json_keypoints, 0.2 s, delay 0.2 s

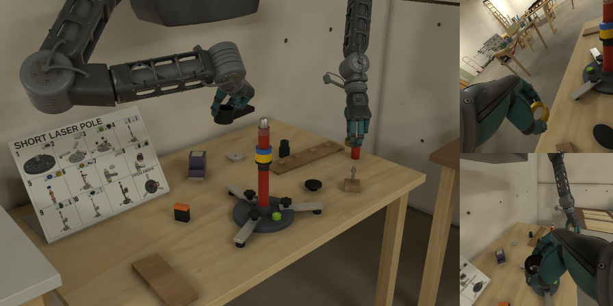R 170 -68 377, -54 -6 -84, -10 100 0, 42, tips 15 17 124, 24 73 125, 7 75 125, -10 43 56. L 269 338 204, 0 0 -100, -79 62 0, 42, tips 16 -17 124, 24 -73 125, 6 -74 125, -10 -43 56. Base. Camera 1100 -794 805, -71 56 -42, 63 77 -2
{"right": {"points": [235.1, -61.0, 477.5, 173.1, -98.5, 376.9, 167.1, -37.1, 376.7], "thumb": [15.4, 16.9, 124.1], "index": [23.9, 72.7, 125.0], "middle": [6.6, 74.6, 124.9], "ring": [-10.0, 42.5, 55.9]}, "left": {"points": [269.1, 337.9, 324.3, 245.1, 357.3, 204.4, 293.6, 319.4, 204.3], "thumb": [15.5, -17.0, 124.3], "index": [23.8, -72.8, 125.3], "middle": [6.0, -74.4, 125.2], "ring": [-9.8, -42.8, 55.8]}, "base": [0.0, 0.0, 0.000]}

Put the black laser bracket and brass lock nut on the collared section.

{"right": {"points": [235.4, 18.9, 472.7, 169.5, -1.8, 371.8, 171.3, 45.0, 371.9], "thumb": [17.0, 37.3, 120.1], "index": [22.7, 63.4, 123.2], "middle": [6.3, 64.1, 122.1], "ring": [-10.0, 42.6, 55.8]}, "left": {"points": [269.3, 338.2, 324.9, 251.0, 353.1, 204.9, 288.1, 324.1, 204.9], "thumb": [16.6, -38.0, 120.3], "index": [22.5, -62.6, 123.4], "middle": [5.9, -64.0, 122.2], "ring": [-9.8, -42.8, 55.7]}, "base": [0.2, -0.1, 0.000]}
